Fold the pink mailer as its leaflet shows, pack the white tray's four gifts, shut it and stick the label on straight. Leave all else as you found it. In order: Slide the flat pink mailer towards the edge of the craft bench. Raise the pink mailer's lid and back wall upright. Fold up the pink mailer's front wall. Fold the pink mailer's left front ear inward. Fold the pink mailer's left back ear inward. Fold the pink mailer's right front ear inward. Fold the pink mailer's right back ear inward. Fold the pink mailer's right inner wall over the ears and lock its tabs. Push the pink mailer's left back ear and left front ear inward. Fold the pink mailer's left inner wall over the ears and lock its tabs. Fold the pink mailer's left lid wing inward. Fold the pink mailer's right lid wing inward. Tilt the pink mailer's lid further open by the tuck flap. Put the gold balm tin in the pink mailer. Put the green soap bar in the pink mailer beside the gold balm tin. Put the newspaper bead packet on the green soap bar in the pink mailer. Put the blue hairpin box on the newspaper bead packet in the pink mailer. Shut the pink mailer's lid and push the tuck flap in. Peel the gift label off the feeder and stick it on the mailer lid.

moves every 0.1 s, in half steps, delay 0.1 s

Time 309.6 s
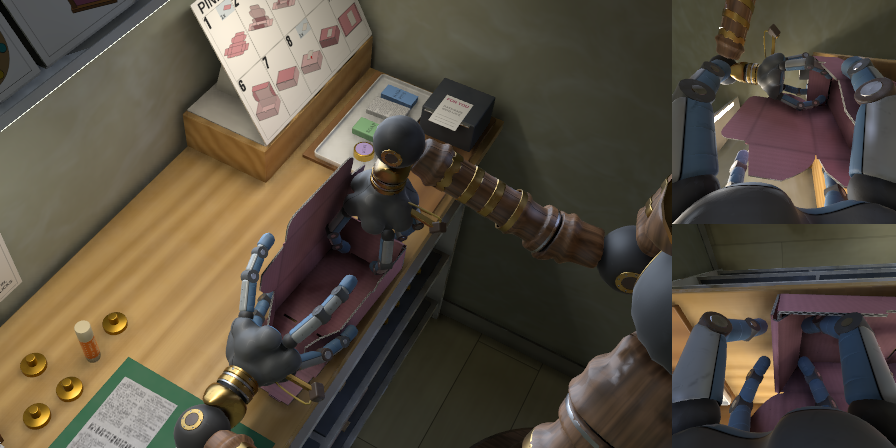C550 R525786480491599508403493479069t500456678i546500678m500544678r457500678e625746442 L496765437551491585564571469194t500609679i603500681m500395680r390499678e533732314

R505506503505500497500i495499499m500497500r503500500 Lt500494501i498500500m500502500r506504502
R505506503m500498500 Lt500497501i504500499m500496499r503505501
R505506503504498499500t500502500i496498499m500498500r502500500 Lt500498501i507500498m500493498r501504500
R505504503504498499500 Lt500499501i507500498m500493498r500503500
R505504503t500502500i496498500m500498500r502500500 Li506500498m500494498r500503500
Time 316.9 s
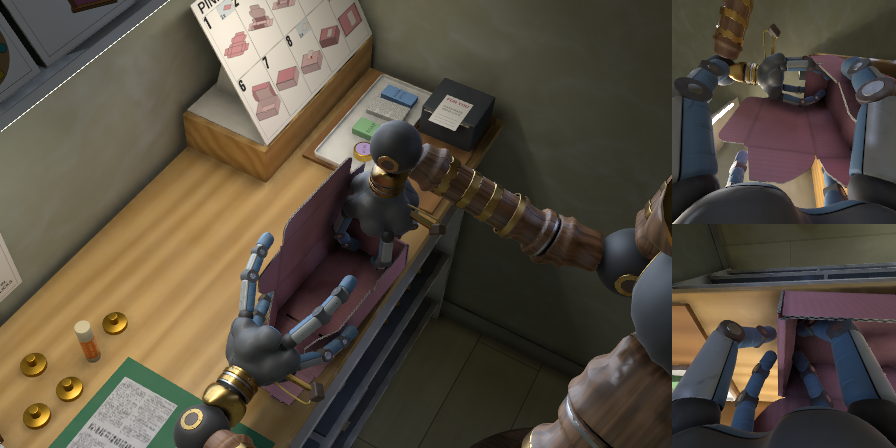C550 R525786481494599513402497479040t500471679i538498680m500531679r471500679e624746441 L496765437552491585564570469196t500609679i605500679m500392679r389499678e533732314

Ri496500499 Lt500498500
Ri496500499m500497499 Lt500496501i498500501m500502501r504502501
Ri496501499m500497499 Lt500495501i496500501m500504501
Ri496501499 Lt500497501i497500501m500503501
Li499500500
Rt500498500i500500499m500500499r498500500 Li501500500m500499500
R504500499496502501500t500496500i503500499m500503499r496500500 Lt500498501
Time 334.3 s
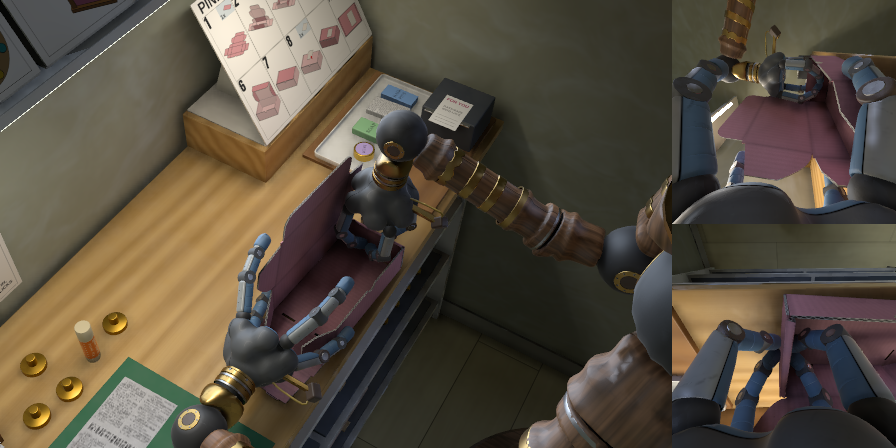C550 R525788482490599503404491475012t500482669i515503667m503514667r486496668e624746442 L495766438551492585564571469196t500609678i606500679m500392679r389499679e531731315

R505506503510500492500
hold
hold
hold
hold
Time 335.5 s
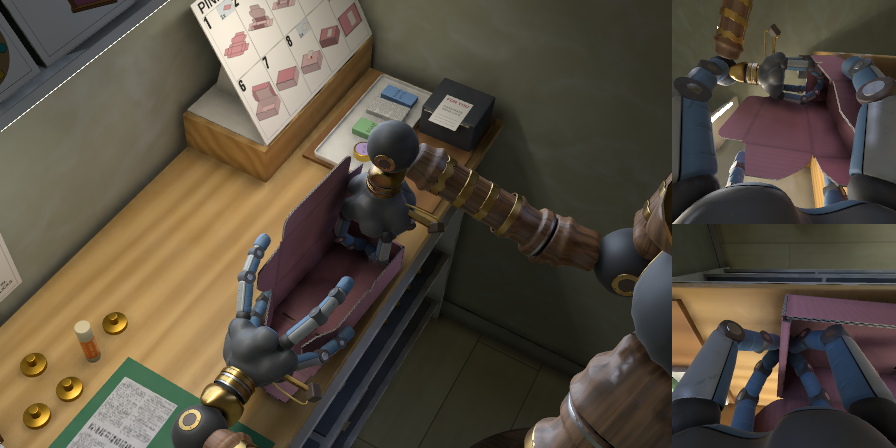C550 R525788482494599510403497475012t500482669i515503668m502514668r486496668e623746441 L495766438551491585564571469196t500609678i606500679m500392679r389499679e536735318

Le527518534
Le524516534
Le522514533
Le520514533
Rm499496498 Le518512530
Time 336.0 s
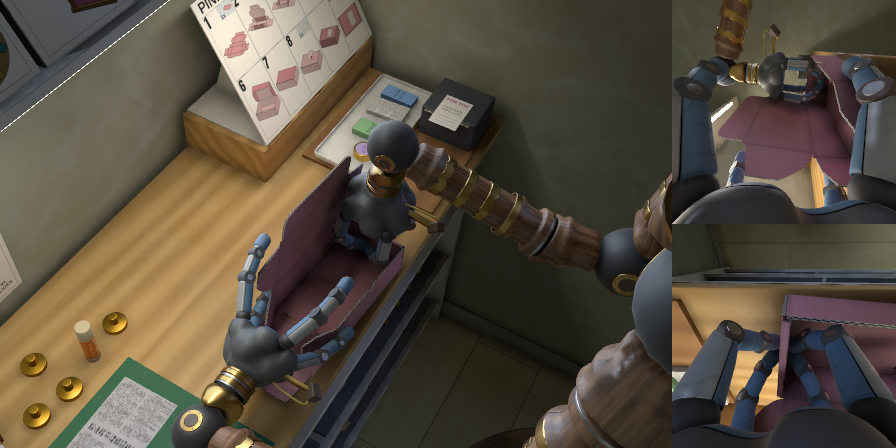C550 R525788482494599511403497475012t500482669i515503668m502514668r486496668e623746441 L495766438551491585564571469196t500609678i606500679m500392679r389499679e544740327

Le514510530
Le513506527
Le511506527
hold
hold
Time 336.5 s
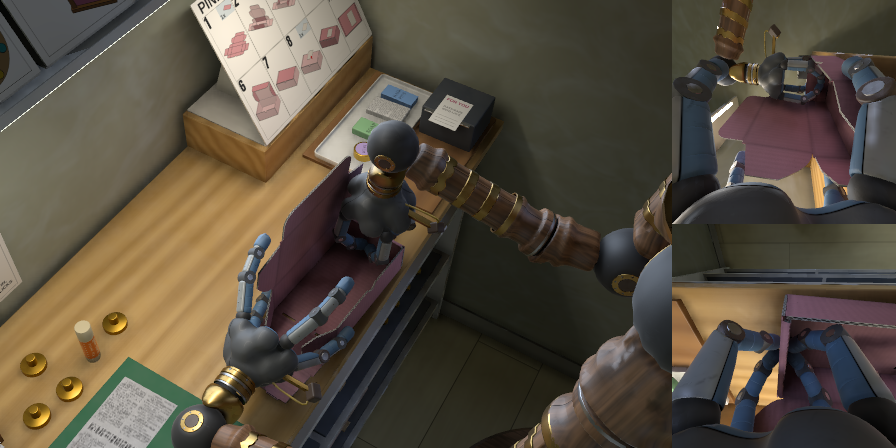C550 R525788482494599511403497475012t500482669i515503668m502514668r486496668e623746441 L495766438551491585564571469196t500609678i606500679m500392679r389499679e549743335

hold
Lt500499500r501500500
Lt500499500r501500500
Lt500501500i501500500m500499500r499500500
Lt500502500i502500500m500498499r498500499
Lt500502500i503500500m500497499r497500499
Lt500503499i503500499m500497498r497500498
Lt500506496i508500496m500492496r493500496
Ri496495498 Lt500511493i513500492m500488492r489501492
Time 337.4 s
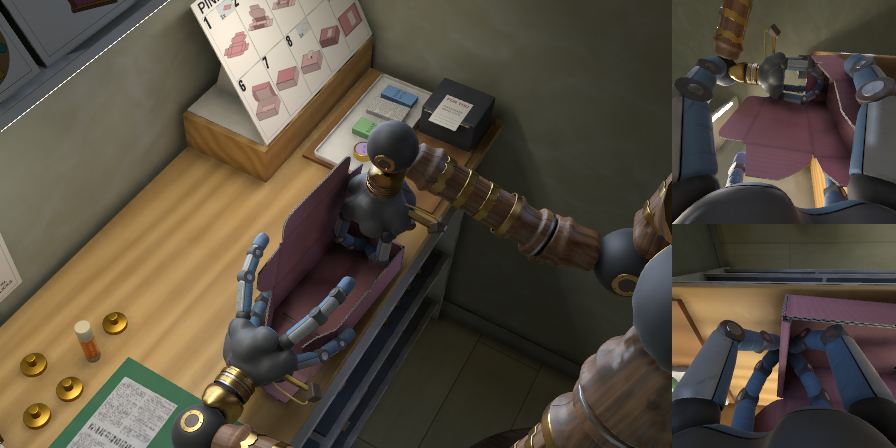C550 R525788482494599511403497475012t500482669i515503668m502514668r486496668e623746441 L495766438551491585564571469196t500613677i610500679m500389678r385499677e549743336

Lt500514489i517500488m500484489r485501489
Lt500516487i520500488m500481488r482501488
Lt500515488i518500490m500483490r485500491
Rr505504498
Lt500503497
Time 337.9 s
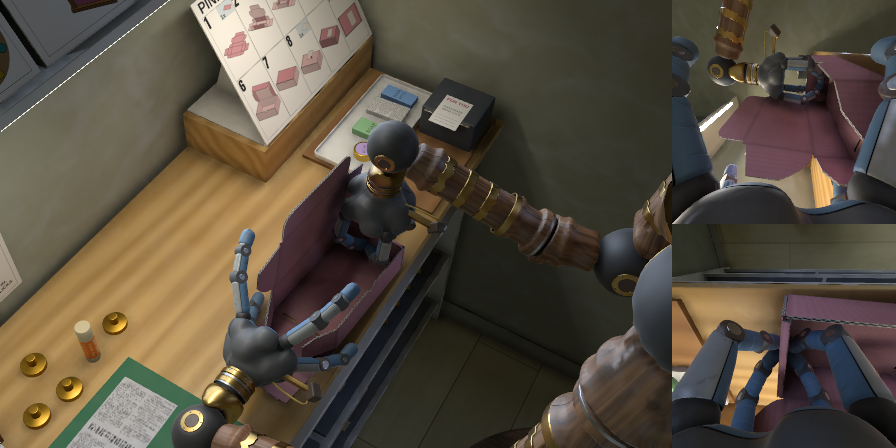C550 R525788482494599511403497475012t500482669i515503668m502514668r486496668e623746441 L495766438551491585563571469196t500635660i636500663m500365663r363500663e549743336

hold
L496498491
L477496464
Rm500496498 L461494443
Rt500506499i491495497m500491496r510504496 L458492436
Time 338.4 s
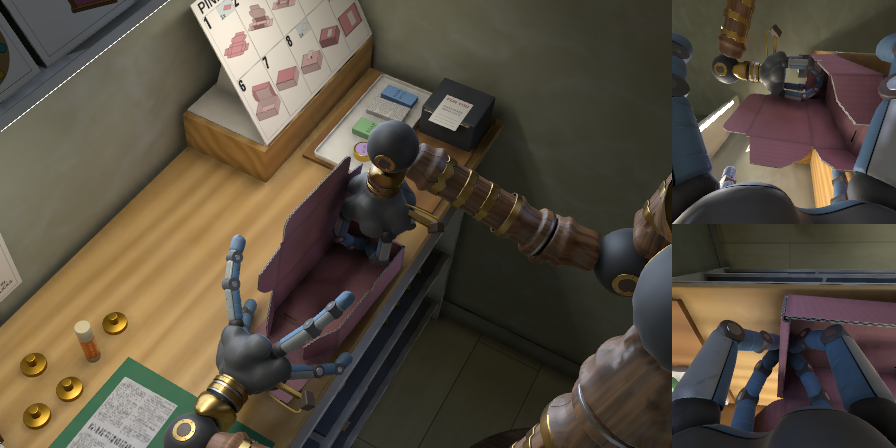C550 R525788482494599511403497475012t500482669i515503668m503514668r486496668e623746441 L491766433551491586564571469196t500636659i638500662m500363662r362500662e548742335

L465490435
L471486433
Ri490495495m499491495r511504494 L479488442
L492492472
L501496494
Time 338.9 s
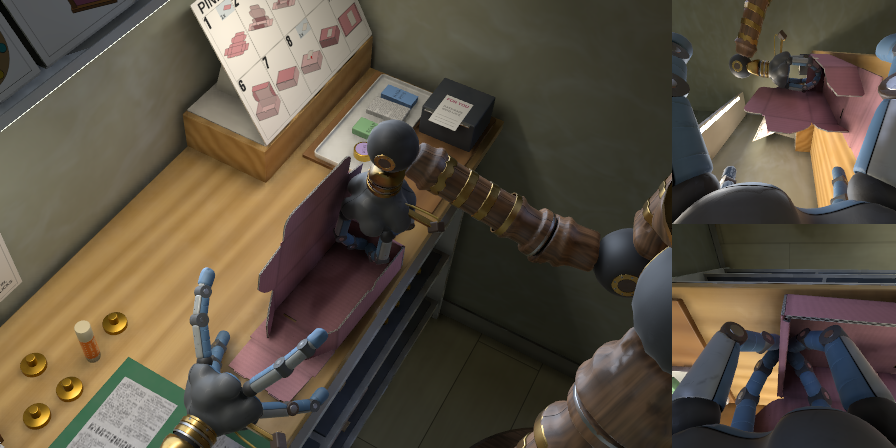C550 R525788482494599511403497475011t500483671i515503669m503513669r486496669e623746441 L482764416551492586564571469196t500636659i638500662m500363662r362500662e543740329

Rt500505497m500491495
hold
L509498494501498504500t500496504i495500502m500505502r505500502
L531496478503492515500t500490509i489500506m500511507r512500506
L550492468503486525500t500489510i488500507m500513508r513500508
L558490467504484528500t500490508i489500507m500512508r512500508
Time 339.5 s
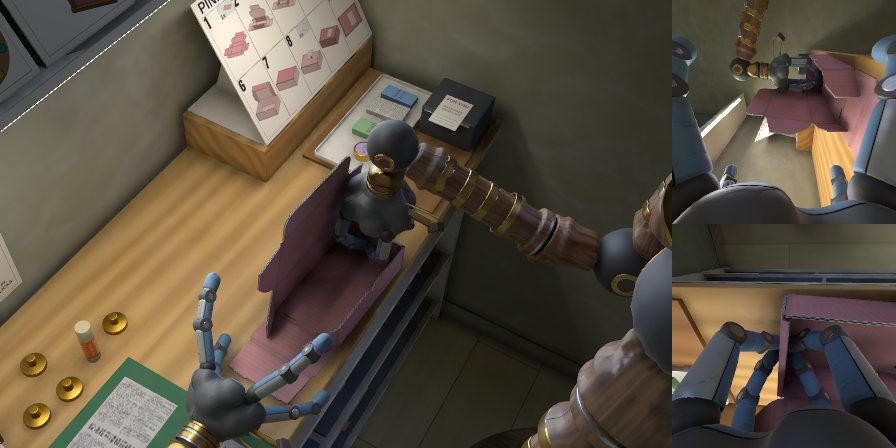C550 R525788482494599510403497475010t500483671i515503669m503513669r486495669e623746441 L485763413549493587561574471196t500632663i633500665m500368665r367500664e549742330

Rr510505495 L554494475505486526500t500490507i491500506m500510506r512500508
L546498485504490521500t500490506i488500507m500511507r513500508
L539498492505494517500t500491506i487500508m500511507r512500507
Rr510505494 L536498495503494517500t500492505i494500504m500505503r505500503
L529498498503494515500i496500503m500505503r504500503e535502526
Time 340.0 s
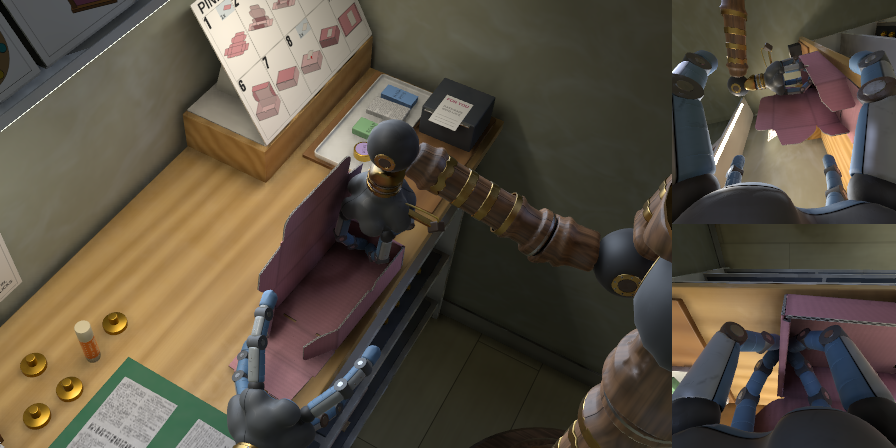C550 R525788482494599510403497475010t500483671i515503669m503513669r486496670e623746440 L497762407538500593546587482196t500616675i616500675m500385676r386500677e574748344

L525498499502496511500t500499500i497500501r502500501e527500506
L525500497502498511500t500499500e529500500
L526500495502496511500t500501499i495500502m500504501r505500501e531500507
L525500499500496508500t500496501i489500504m500511503r510500503
L528498504501494513500t500499501i500500501m500500499r499500500
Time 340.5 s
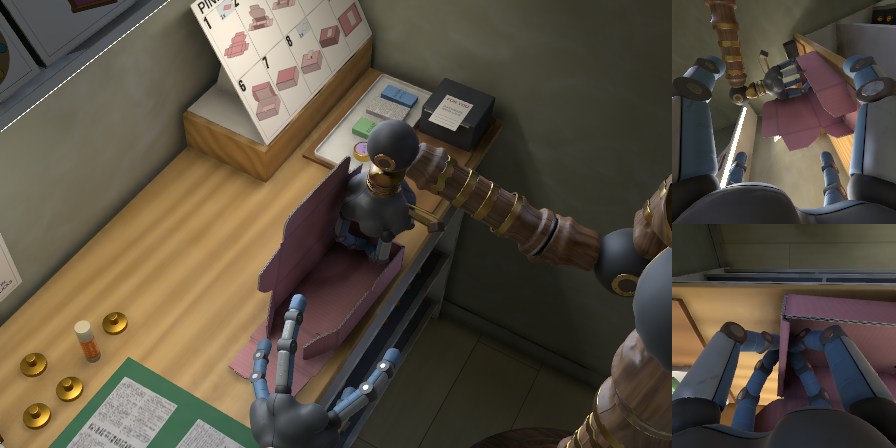C550 R525788482494599511403497475010t500483671i515503669m503513669r487496669e623746440 L504763406532502595536592485196t500611678i610500678m500390679r391500679e584748349

L539496508504490521500i503500499m500497499
L552500515505486526500
L562506523504484528500
L571514533504486528500m500499500
L577522541504486528500
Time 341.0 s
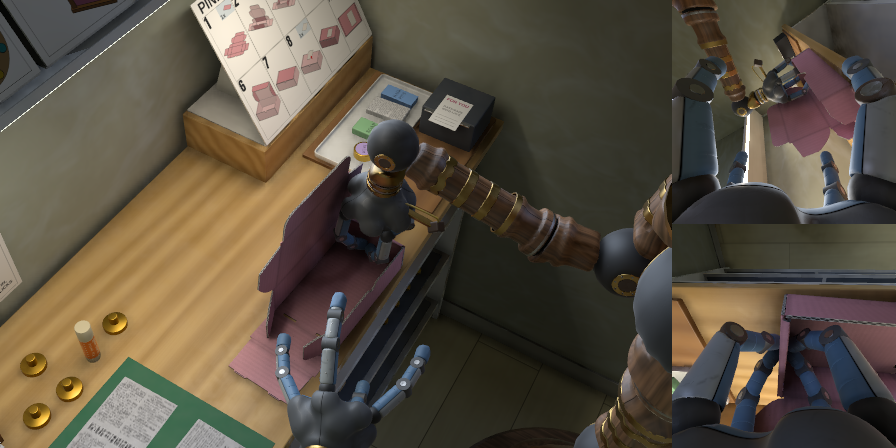C550 R525788482494599510403497475010t500483671i515503669m503513669r487496669e623746440 L515763409521505598518598491196t500610679i609500679m500391679r391500679e602746360

L582526548505486526500e588456584
L581526554505486526500e574442616
L573526558505486526500e560438611
L570528558503486525500e553440589
L554522546502490519500e535452565
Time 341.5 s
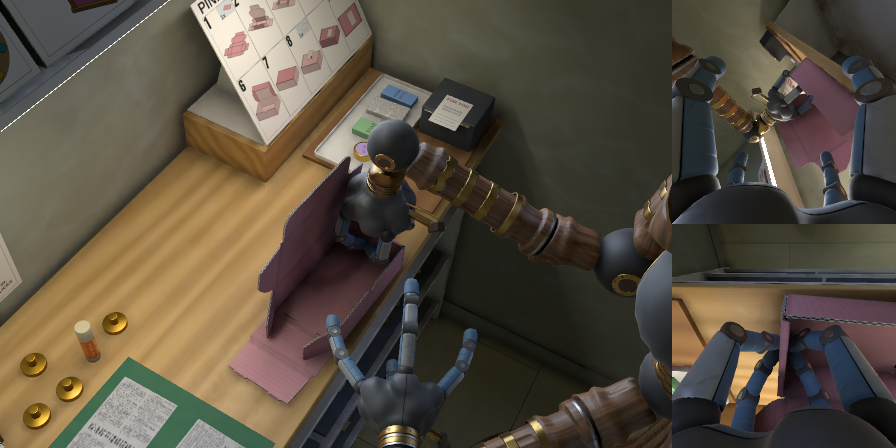C550 R525788482494599510403497475010t500483671i515503669m503513669r487496669e623746440 L535770423505503600493600497196t500610679i610500679m500390679r391500679e624732384

Rr510506494 L526510522e514478532
hold
L500498498498502500500
L500498498
L512504511500500502500
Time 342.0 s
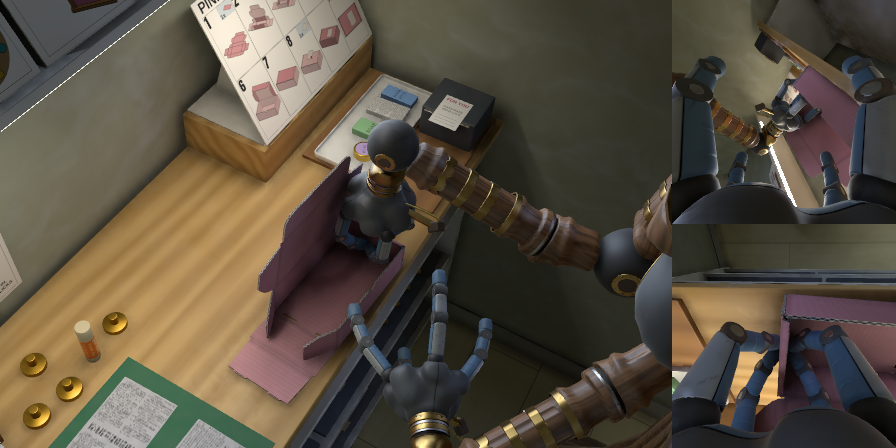C550 R525788482494599510403497475010t500483671i515503669m503513669r487496669e622746440 L542773429500503600485599498196t500610679i610500679m500390679r391500679e629726393

Rt499506497 L537516538501496506500e523472527
Rr510506495 L559524561502494511500e528452553
L565528569501492513500e530448551
L563528569502494511500e527450545
R505508503i489495494r510506494 L558522563502494511500e526458532
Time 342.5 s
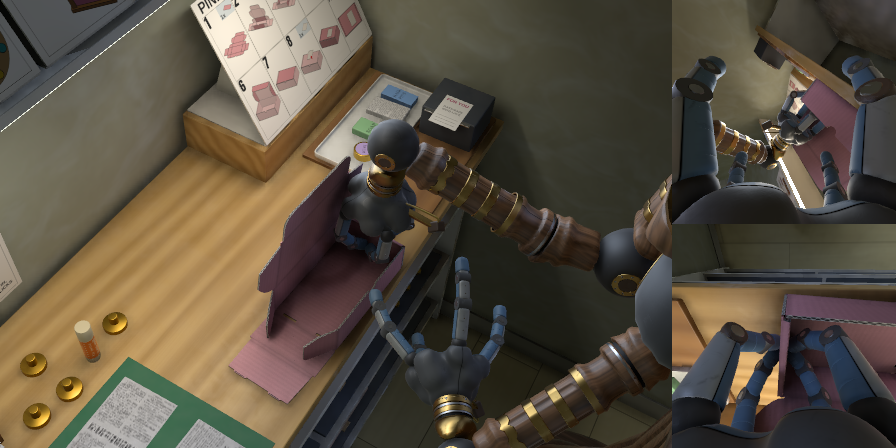C550 R525788482494599510403497475010t500484671i515503669m503514669r487496670e622746440 L553778441496501600478598498196t500610679i610500679m500390679r391500679e635718401

L550516562500494510500e520460531
L540508564499496506500e513462533
L522502572499498504500e515474517
L503502584
L495500573
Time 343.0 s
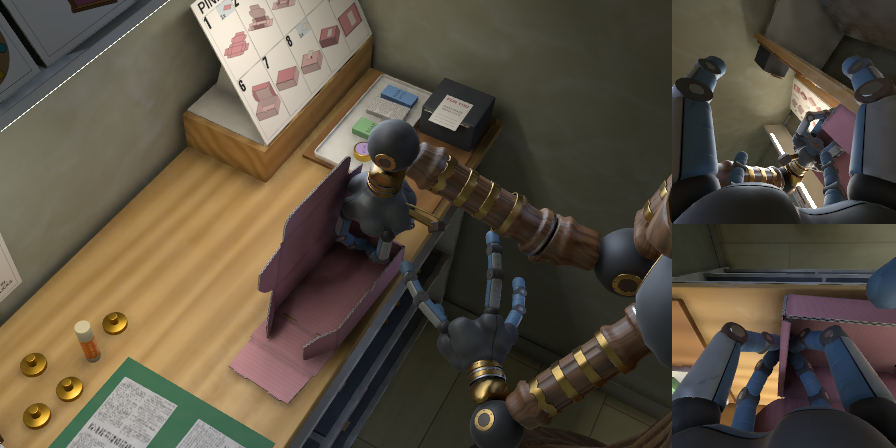C550 R525788482494599510403497475010t500484671i515503669m503514669r487496670e622746440 L564782460491499600470595498196t500610679i610500679m500390679r391500679e640708409

L494498536
hold
hold
hold
hold
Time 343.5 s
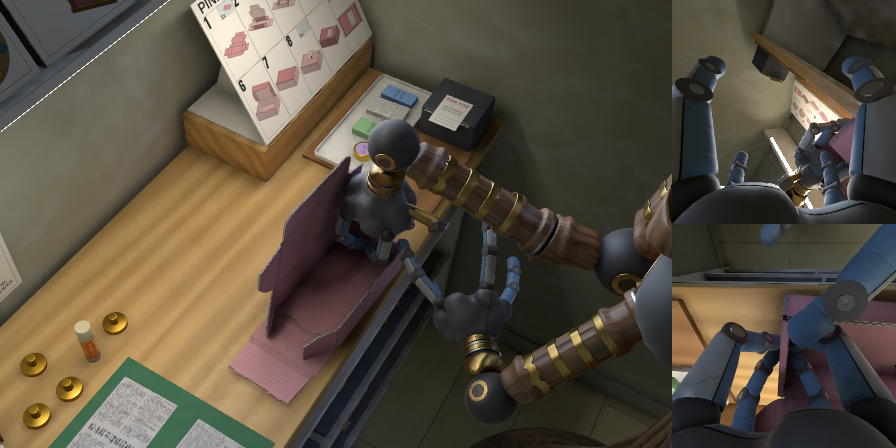C550 R525788482494599510403497475010t500484671i515503669m503514669r487496670e623746440 L563782470491499600470595498196t500610679i610500679m500390679r391500679e640706410

hold
L501500496
hold
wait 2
L498500502491500502500
L495500505485500505500
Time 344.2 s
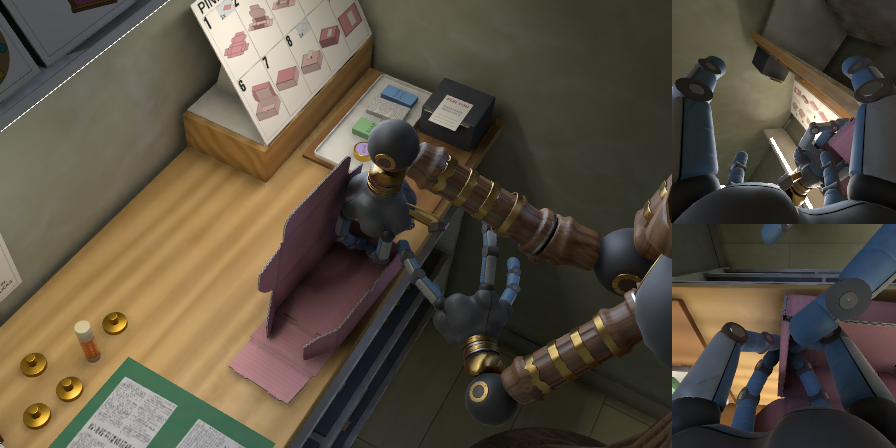C550 R525788482494599510403497475010t500484671i515503669m503514669r487496670e623746440 L563782469491500600470595498196t500610679i610500679m500390679r391500679e640706410

Rt500505496 L494498507483500505500
L497500505485500501500
L500502502490500500500
L498506498496500499500
Rr509507495 L498506498
